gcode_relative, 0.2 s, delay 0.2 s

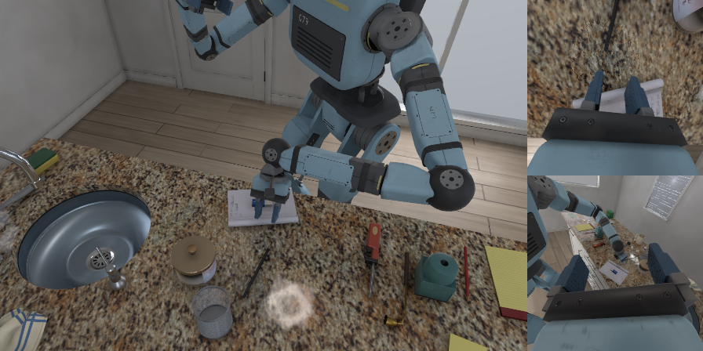R 447 -60 483, -15 99 -7, 91 17 38, 94. L 513 382 81, 34 33 -88, 70 -71 0, 36. Camera 820 934 834, -34 -64 -69, -88 47 0

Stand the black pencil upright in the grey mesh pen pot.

T1 G91 G1 X0.0 Y0.1 Z0.0
T2 G91 G1 X3.0 Y9.1 Z-1.3 A0.1 B-0.5 C-0.9 S35.8
